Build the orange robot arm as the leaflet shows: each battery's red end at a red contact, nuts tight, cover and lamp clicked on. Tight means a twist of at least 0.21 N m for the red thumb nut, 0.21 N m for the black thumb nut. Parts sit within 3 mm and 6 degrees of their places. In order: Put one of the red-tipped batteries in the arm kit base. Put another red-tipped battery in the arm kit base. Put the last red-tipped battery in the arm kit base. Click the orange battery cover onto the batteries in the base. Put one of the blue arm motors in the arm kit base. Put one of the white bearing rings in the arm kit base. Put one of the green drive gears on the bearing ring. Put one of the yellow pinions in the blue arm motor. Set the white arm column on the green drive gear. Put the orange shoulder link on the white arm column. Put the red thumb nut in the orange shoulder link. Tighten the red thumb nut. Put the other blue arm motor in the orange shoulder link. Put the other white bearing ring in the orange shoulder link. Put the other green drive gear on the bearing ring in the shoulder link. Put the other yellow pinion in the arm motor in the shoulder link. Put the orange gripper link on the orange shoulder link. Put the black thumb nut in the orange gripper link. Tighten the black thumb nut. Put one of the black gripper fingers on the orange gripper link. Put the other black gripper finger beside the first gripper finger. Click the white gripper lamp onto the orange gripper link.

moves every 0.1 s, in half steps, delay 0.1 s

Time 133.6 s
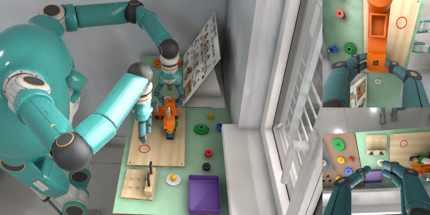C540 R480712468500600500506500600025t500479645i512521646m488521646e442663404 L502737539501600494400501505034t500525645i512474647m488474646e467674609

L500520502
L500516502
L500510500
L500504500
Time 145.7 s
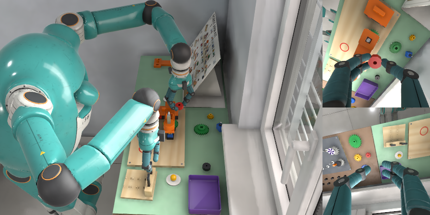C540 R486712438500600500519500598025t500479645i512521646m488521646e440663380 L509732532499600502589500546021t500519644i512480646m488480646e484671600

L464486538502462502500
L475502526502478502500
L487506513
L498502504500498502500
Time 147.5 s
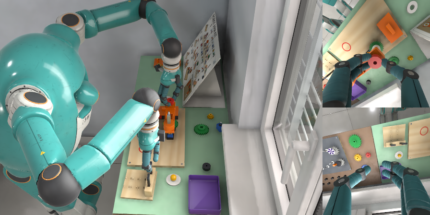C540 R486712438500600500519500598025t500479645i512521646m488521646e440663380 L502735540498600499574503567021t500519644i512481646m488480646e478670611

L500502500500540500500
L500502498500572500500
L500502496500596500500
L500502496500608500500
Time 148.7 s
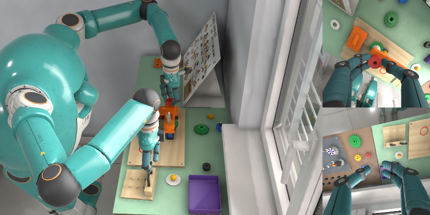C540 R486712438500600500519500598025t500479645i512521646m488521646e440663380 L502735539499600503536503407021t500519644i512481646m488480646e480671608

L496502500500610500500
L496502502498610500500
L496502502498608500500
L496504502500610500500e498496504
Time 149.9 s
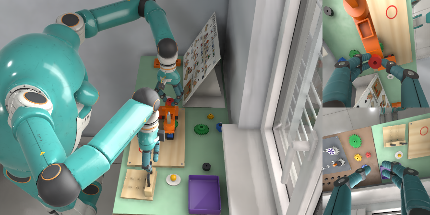C540 R486712438500600500519500598025t500479645i512521646m488521646e440663380 L501735539502600498413503550021t500519644i512481646m488480646e478669612

L502504500502566500500
L500504500502536500500
hold
hold
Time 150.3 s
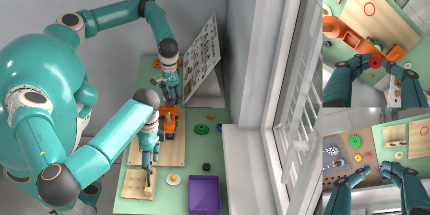C540 R486712438500600500519500598025t500479645i512521646m488521646e440663380 L501735540501600498448503585021t500519644i512481646m488480646e478670612

L502502498502500502500t500481492i500517494m500518493
L502500498506498503500t500493498i500506498m500506498
L502500498504486500500t500501500i500499500m500499500
L502502498502466500500t500501500i500498500m500498500
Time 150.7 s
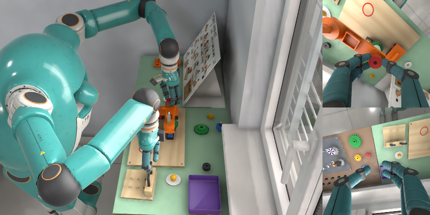C540 R486712438500600500519500598025t500479645i512521646m488521646e440663380 L501735540500600499449501586022t500520644i512481646m488480646e478670611

L502502500500430500500t500502499i500497500m500496500e500494498
L502500500500398500500t500503499i500496500m500496500
L500498500500382500500i500496500
L500500498500382500500t500502500
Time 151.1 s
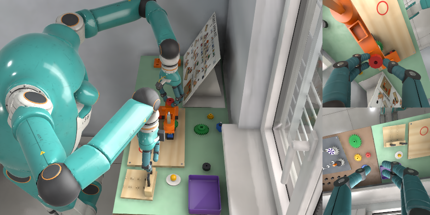C540 R486712438500600500519500598025t500479645i512521646m488521646e440663380 L502735540500600500414500552029t500523644i512478646m488476646e479669610

L500500498500380500500i500498500m500499500
L500500498500382500500t500502501i500498500m500498500e502496498
L498500500500382500500t500503502i500498501m500498501
L500500500500382500500
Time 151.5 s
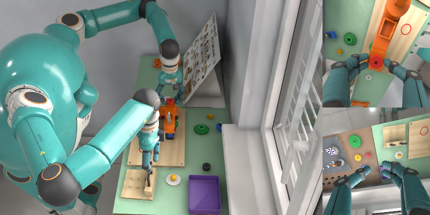C540 R486712438500600500519500598025t500479645i512521646m488521646e440663380 L502735539500600500406500466034t500525644i512474646m488474646e479669610

L502500500500380500500
L502500500500380500500t500501500
L500500500500382500500e500496500
L500500500500382500500
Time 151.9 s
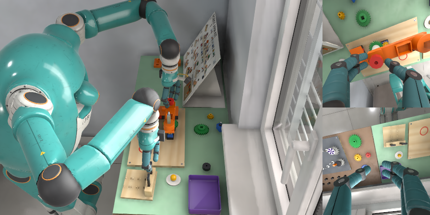C540 R486712438500600500519500598025t500479645i512521646m488521646e440663380 L502735539500600500467500406038t500528646i512473647m488473647e479670610

L502500500500382500500
L502500500500380500500
L500500500500380500500e500496498
L500500500500380500500
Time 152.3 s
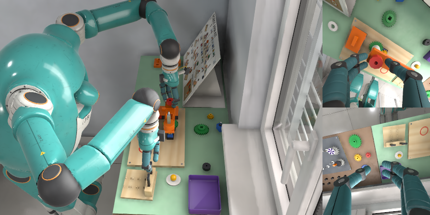C540 R486712438500600500519500598025t500479645i512521646m488521646e440663380 L502735539500600500552500415039t500529646i512473647m488473647e479670610

L500500500500380500500
L500502500500382502500
L500500500500382500500
L500500502500382500500e500496500
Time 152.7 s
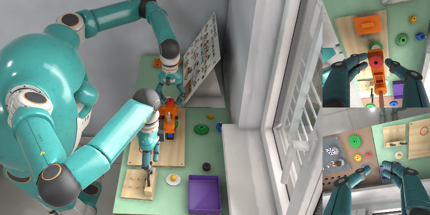C540 R486712438500600500519500598025t500479645i512521646m488521646e440663380 L502735539500600500599500487039t500529646i512473647m488473647e479670610

L498500500500380500500
L500500500500382500500
L500500500500382500500
L500500502500384502500e500496500
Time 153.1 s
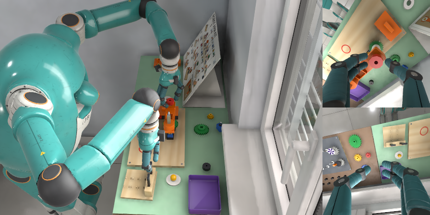C540 R486712438500600500519500598025t500479645i512521646m488521646e440663380 L502735539500600500573500569039t500529646i512473647m488473647e479670610

L500500502500402500500
L500500500500428500500
L500500500500460500500
hold
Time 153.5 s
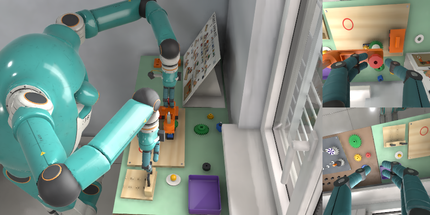C540 R486712438500600500519500598025t500479645i512521646m488521646e440663380 L502735540500600500510500599039t500529646i512473647m488473647e479669610

L500500500
hold
Lt500496500i500505500m500505500
Lt500488500i500512500m500512500
Lt500492498i500506498m500506498
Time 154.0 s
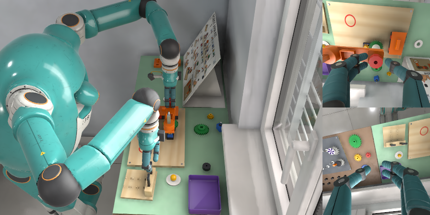C540 R486712438500600500519500598025t500479645i512521646m488521646e440663380 L502735540500600500504500600037t500528646i512474647m488473647e479669610

Lt500498500i500503500m500503500
Lt500492497i500506498m500506498
Lt500481493i500515495m500515495
Lt500471486i500523491m500523491
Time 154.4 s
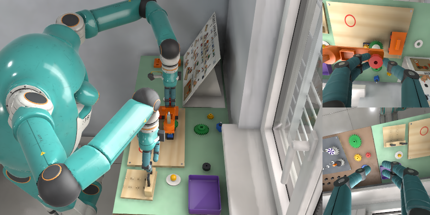C540 R486712438500600500519500598025t500479645i512521646m488521646e440663380 L502735540500600500504500600025t500522645i512479647m488480646e479669610

Lt500470485i500524490m500523491
L498498500500502500500
L498498500500514500500t500474487i500522491m500519492
L498500500500532500500t500478490i500518493m500516494
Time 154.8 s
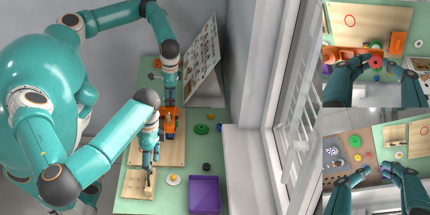C540 R486712438500600500519500598025t500479645i512521646m488521646e440663380 L502735540500600500506500600022t500520645i512480646m488482646e479669610

L498500500500564500500t500476489i500520492m500518493
L500500500500594500500t500473487i500523491m500520492
L498500500500608500500t500471486i500524490m500521491
L498498500500612500500t500474487i500522491m500520492e500494498
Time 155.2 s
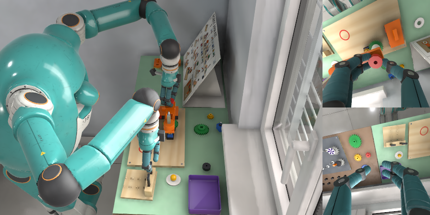C540 R486712438500600500519500598025t500479645i512521646m488521646e440663380 L502735540500600499556500583022t500520645i512480646m488482646e479670611

L498498500502612500500t500473487i500523491
L498498500502612500500t500472486i500524490m500521491
L498500500500610500500
L498500500500612500500
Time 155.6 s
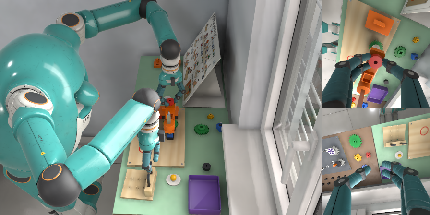C540 R486712438500600500519500598025t500479645i512521646m488521646e440663380 L502735539500600500599500514021t500520645i512481646m488482646e479670610

L498498500500612500500e500494500
L498498500500610500500
L498500502500610500500
L498500502500612500500
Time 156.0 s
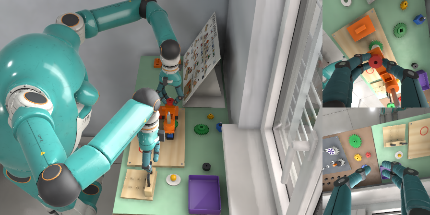C540 R486712438500600500519500598025t500479645i512521646m488521646e440663380 L502735539500600500578500437021t500520645i512481646m488482646e479669610

L500500502500612500500
L500500502500610500500e500494500
L500500502498610500500
L500498502498610500500
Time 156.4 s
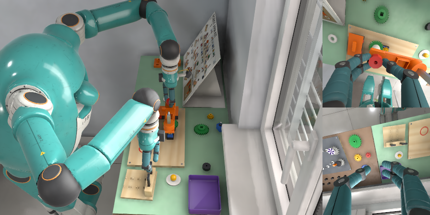C540 R486712438500600500519500598025t500479645i512521646m488521646e440663380 L501735539500600500506500400021t500520645i512481646m488482646e479669610

L500498502500612500500
L500500500500610498500
L500500500498610500500
L500498500498612500500t500474488i500522492m500519493e498494502
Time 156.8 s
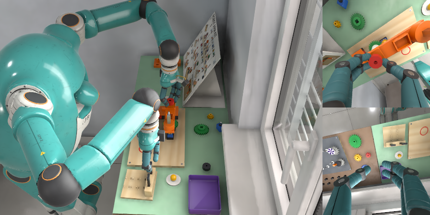C540 R486712438500600500519500598025t500479645i512521646m488521646e440663380 L501735539500600500431500428021t500520645i512481646m488482646e479670610

L502498500500612500500t500478491i500518493m500515494
L502498500500612500500t500480492i500517494m500514495
L500500500500612500500t500478491i500518493m500516494
L500500500500612500500t500475489i500521492m500518493
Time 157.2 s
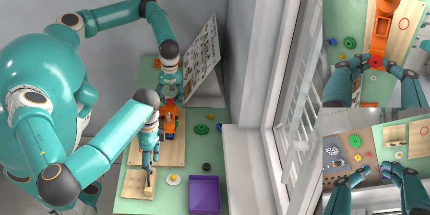C540 R486712438500600500519500598025t500479645i512521646m488521646e440663380 L501735540500600500400500503022t500520645i512480646m488482646e479669610

L500500500500610500500t500472487i500523491m500520492e500496500
L500500498500608500500t500473487i500522491m500519492
L498500498500592500500i500523491m500520492
L498500498500572500500t500472486i500524490m500521491
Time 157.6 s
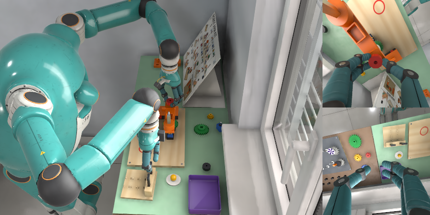C540 R486712438500600500519500598025t500479645i512521646m488521646e440663380 L502735540500600500432500574021t500520645i512481646m488482646e479669611

L498500498500542502500
hold
L498500498500502500500
hold
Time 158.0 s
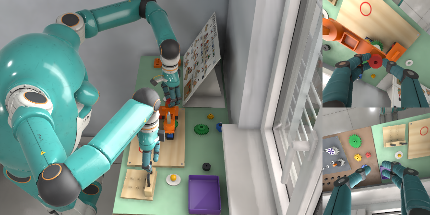C540 R486712438500600500519500598025t500479645i512521646m488521646e440663380 L502735540500600500453500588021t500520645i512481646m488482646e479670611

Lt500478490i500518493m500516494
Lt500492497i500506498m500506498
L498500500500498500500t500501500i500499500m500499500
L498500500500486500500t500502500i500498500m500498500
L498500500500466500500t500503500i500497500m500497500
L498500500500434502500t500503500i500496500m500496500
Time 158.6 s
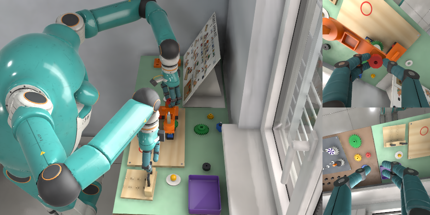C540 R486712438500600500519500598025t500479645i512521646m488521646e440663380 L502735540500600500450500587026t500523645i512479647m488480646e479670611

L498500500500406502500t500506500i500494500m500493500e500496500
L500500500500392500500t500504500
L500500498500390500500i500497500
L500500498500388500500m500499500
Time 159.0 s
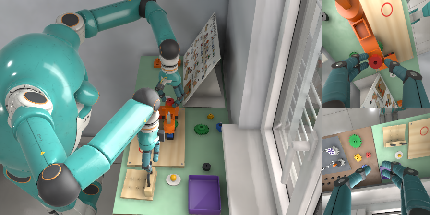C540 R486712438500600500519500598025t500479645i512521646m488521646e440663380 L501735540500600500409500541037t500528645i512474647m488474646e479669611

L500500500500388500500
L500500500500388500500e500494498
L500500500500388500500
L500498500500388500500
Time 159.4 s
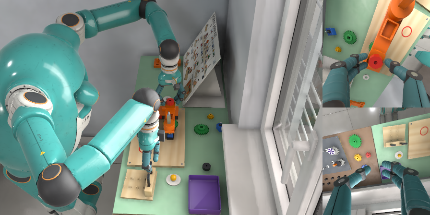C540 R486712438500600500519500598025t500479645i512521646m488521646e440663380 L501735539500600500408500460038t500528645i512473647m488473646e479670610

L500500500500388500500
L500500498500388500500
L500500498500388500500e502498498
L502500500500388502500
